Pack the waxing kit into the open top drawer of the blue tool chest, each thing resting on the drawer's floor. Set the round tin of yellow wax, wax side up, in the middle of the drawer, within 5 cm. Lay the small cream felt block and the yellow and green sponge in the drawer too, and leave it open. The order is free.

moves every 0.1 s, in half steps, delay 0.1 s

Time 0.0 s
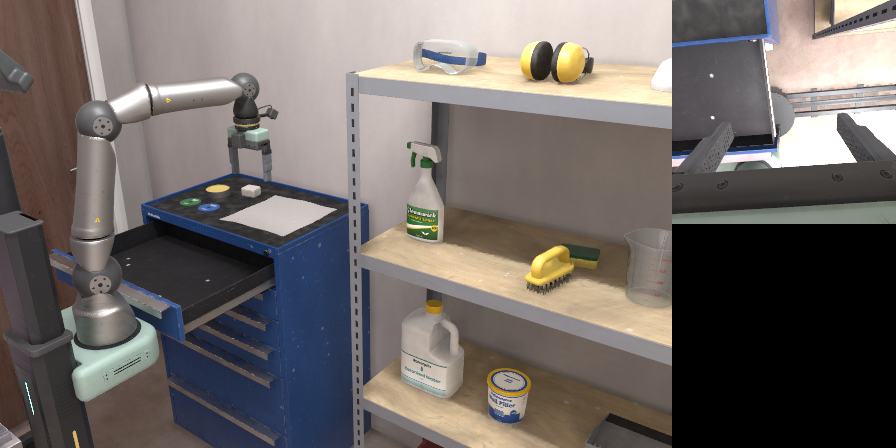C522 R446626653500600501579501439110e367576607

hold
E491498
E467491
E433482
E401474
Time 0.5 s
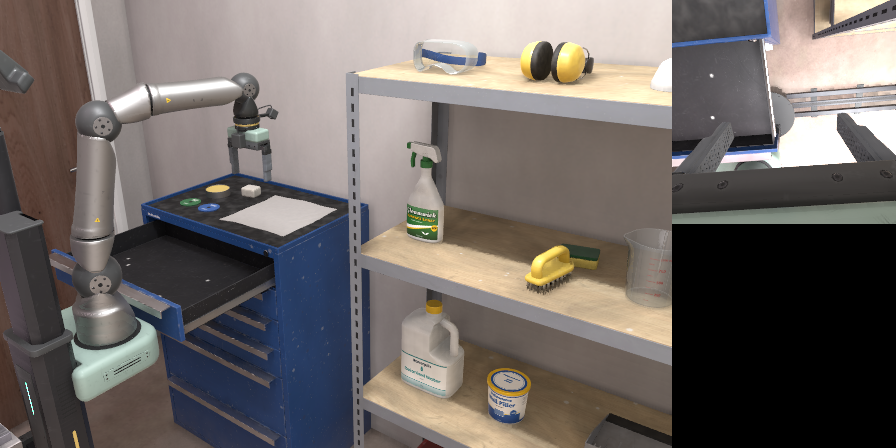C522 R446626653500600501579501439110e367576607

E378468
E370466
E377468
E400474
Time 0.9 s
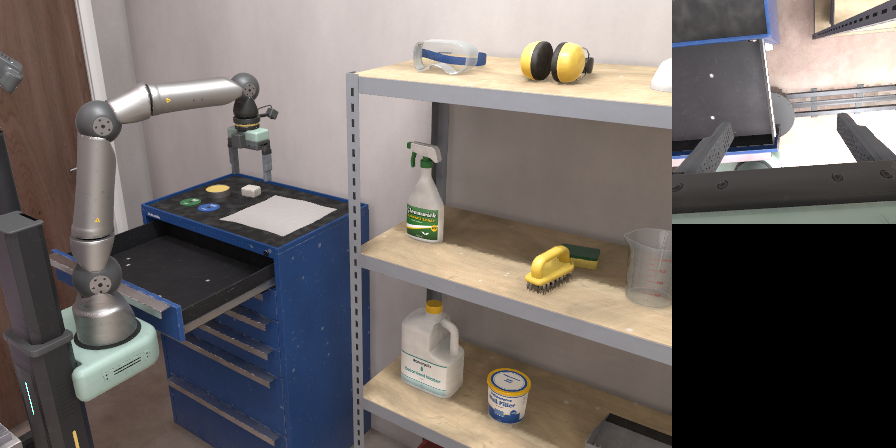C522 R446626653500600501579501439110e367576607

E434483
hold
hold
hold
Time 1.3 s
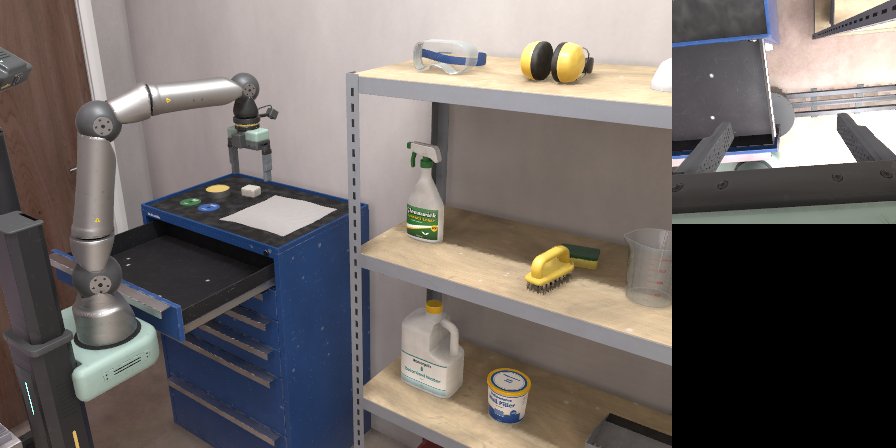C522 R446626653500600501579501439110e367576607

hold
hold
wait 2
B500504500
B500513500
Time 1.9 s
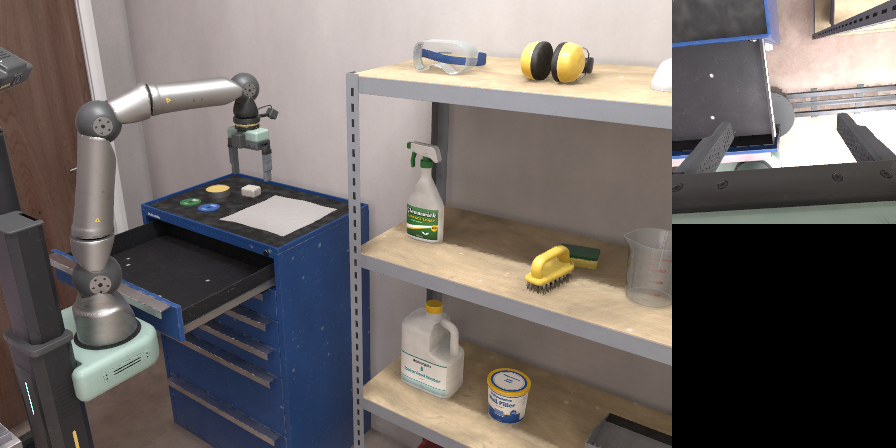C522 R446626653500600501579501439110e366576607

B500525500
B500536500
B500546500
B500554500
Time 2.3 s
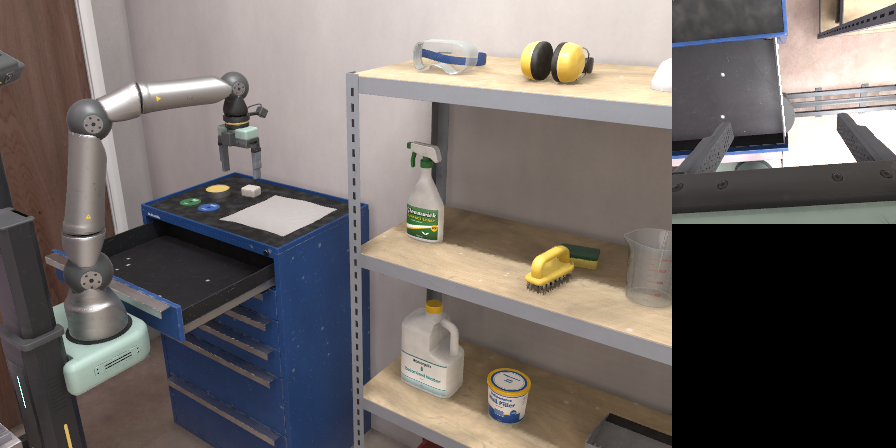C522 R436626660500600501579501439110e359576613

B500559500
B500562499
B500564499
B500563500
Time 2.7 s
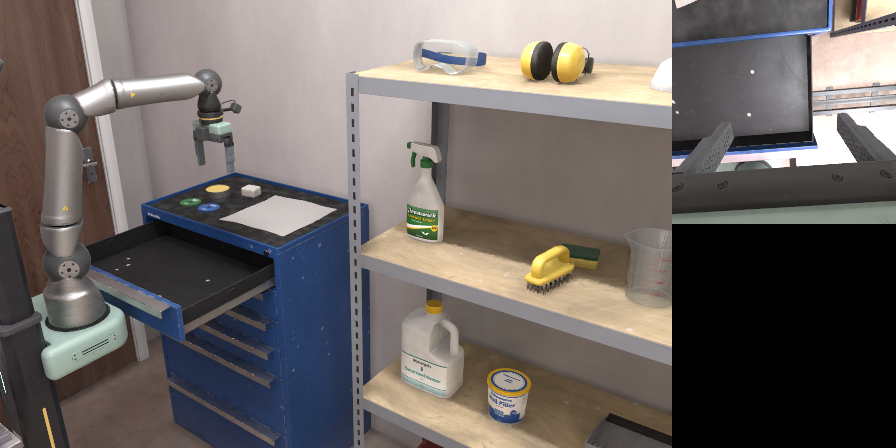C522 R412626679500600501579501438110e333576633

B500560500
B500554500
B500547500
B500538500
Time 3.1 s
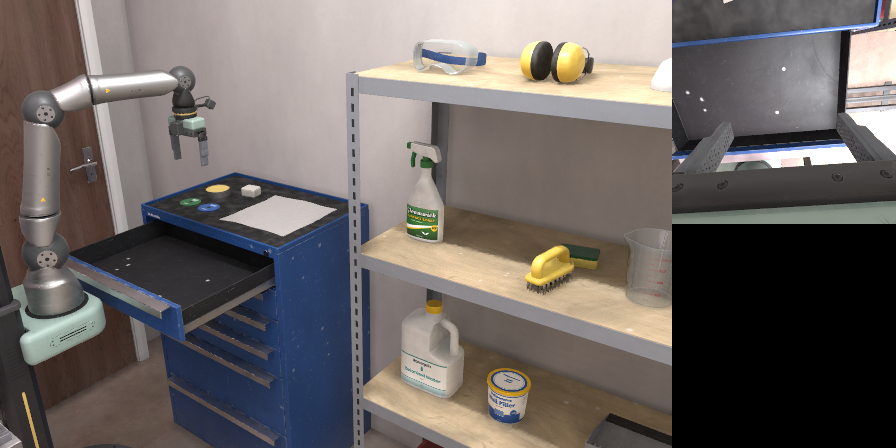C522 R393626695500600501579501439110e314576649

B500527500
B500516500
hold
hold
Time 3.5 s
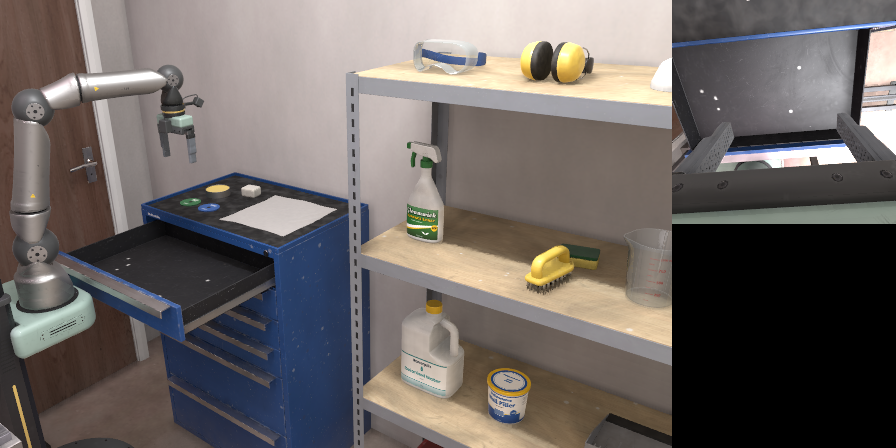C522 R386626700500600501579501439110e307576654

hold
hold
hold
hold
R499506520502500498500
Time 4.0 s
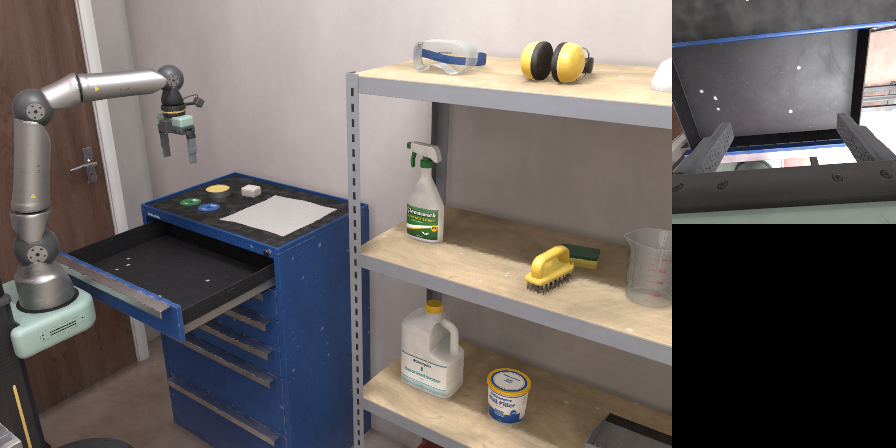C522 R387626699500600501579501439110e308576653

R497512542504498498500
R498520566504498496500
R498528584506498494500
R496532592508496495500
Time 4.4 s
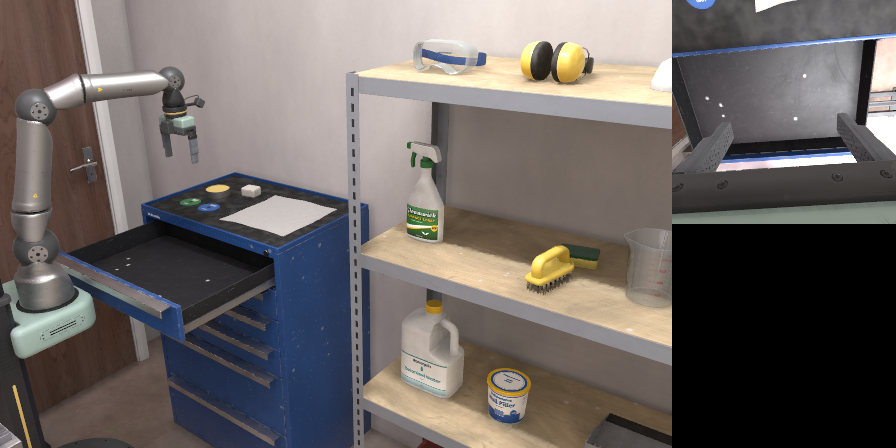C522 R387629708502600504579501439110e309576655

R496532592508496495500
R496530592508496495500
R498530594508498495500
R500532594508498495500
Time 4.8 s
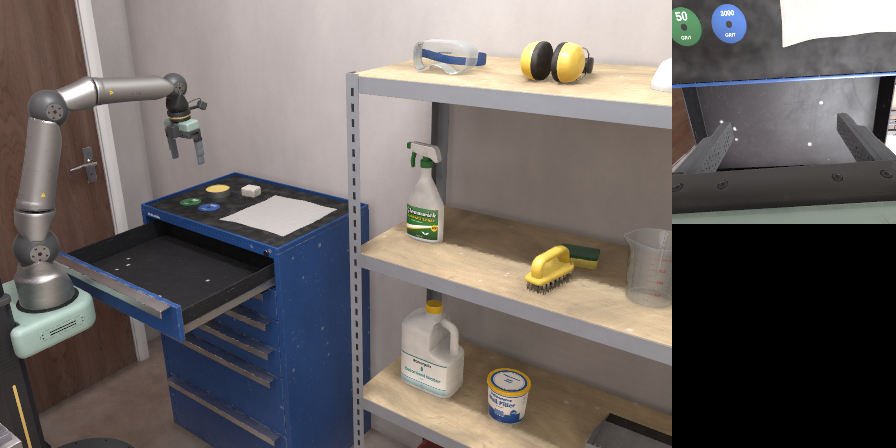C522 R386636731506599510581501442110e316579664

R500532594508496495500
R500530592508496495500
R498530592508496495500
R498530592508496495500
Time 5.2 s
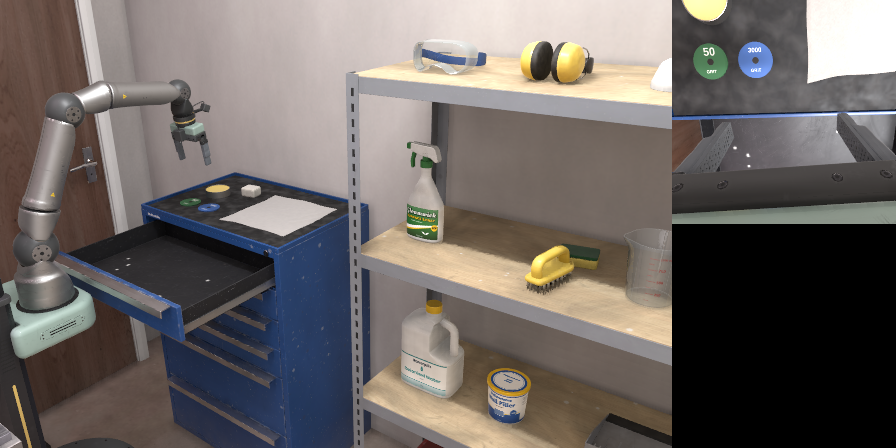C522 R386643752509598516583501444110e323584674

R498530592508498495500
R498528592508498495500
R498526592508496495500
R500528592508496495500
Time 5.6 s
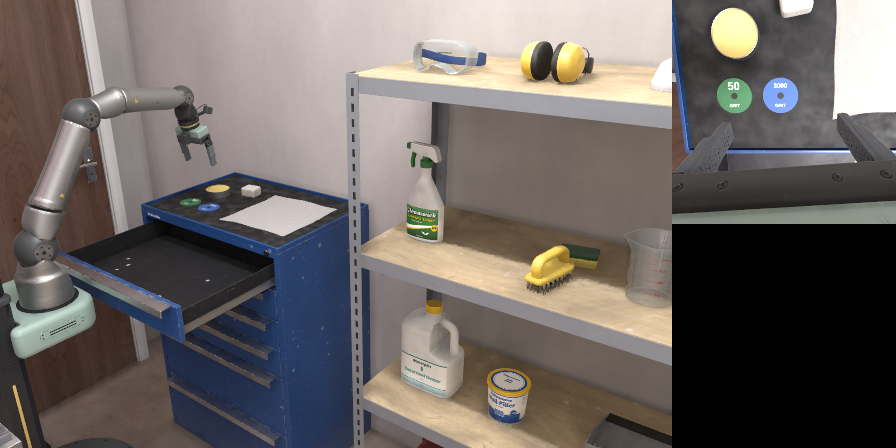C522 R386649772513597521584501446110e328591686

R498530594508496495500
R496530592508496495500
R496526588508498495500
R499522572508498495500
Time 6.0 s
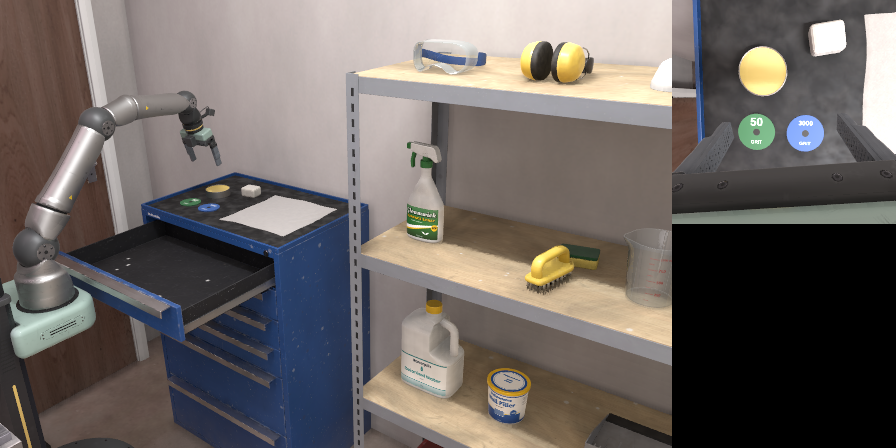C522 R386656793516595527585501448110e331601699

R501516550
R500506524
hold
R500500500
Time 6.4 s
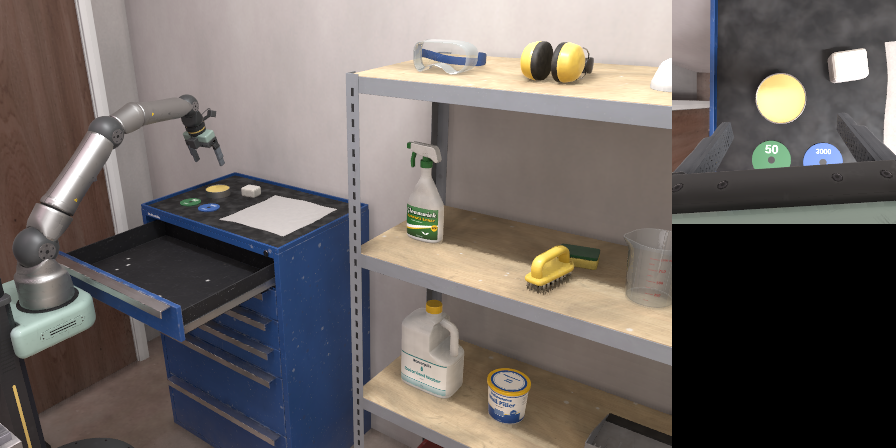C522 R386658802517594530586500449110e332606704

hold
hold
hold
hold
R502498498
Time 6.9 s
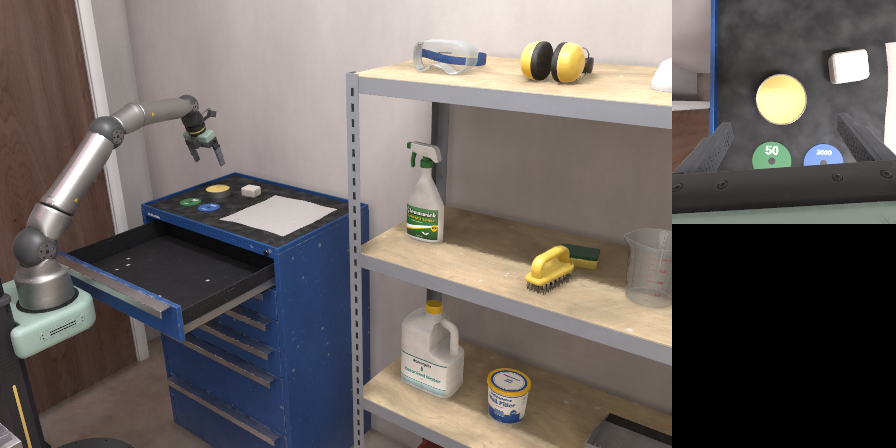C522 R386658802517594530586500449110e332605704

hold
R500500500
hold
hold
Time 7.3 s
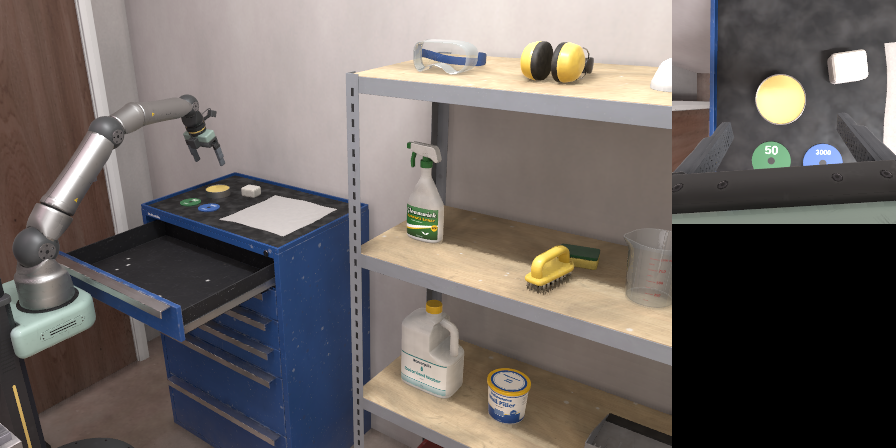C522 R386658802517594530586500449110e332605704

R502512502
R503528508
R505544514
R507554518502500500500
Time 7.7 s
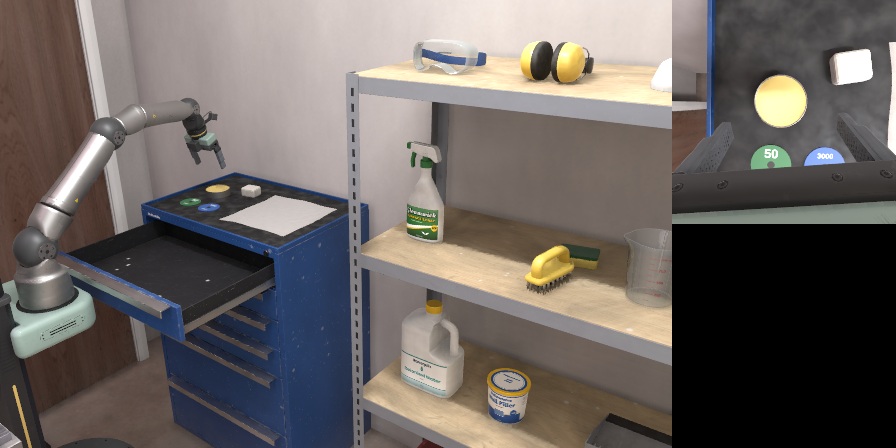C522 R387664804517594530586500449110e333607706

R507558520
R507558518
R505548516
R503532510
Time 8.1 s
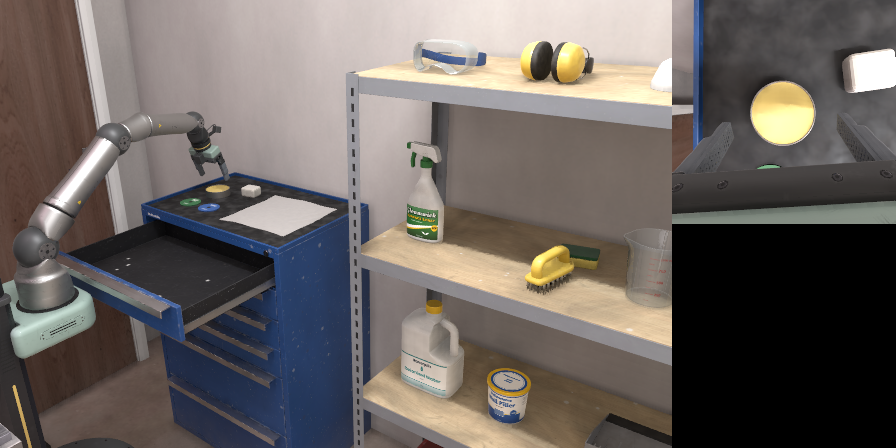C522 R388676808517594531586501449110e335613709

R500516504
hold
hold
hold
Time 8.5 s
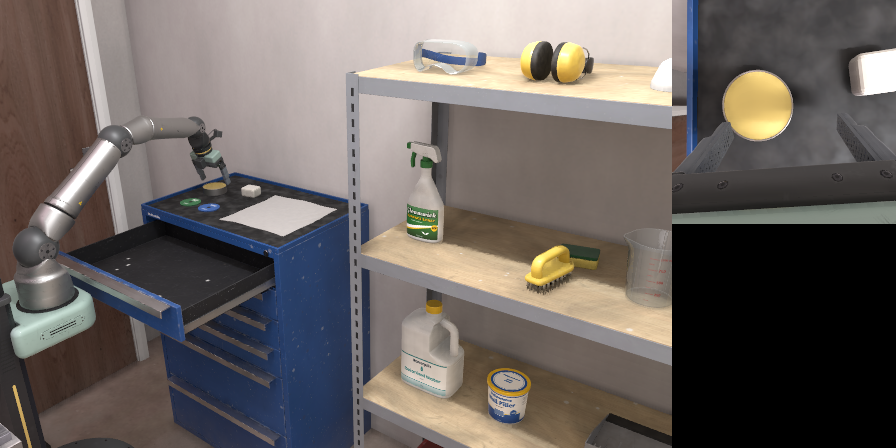C522 R388678808517594531586501449110e335613710

hold
R498500506500498500500
R495502516
R490502525502498498500
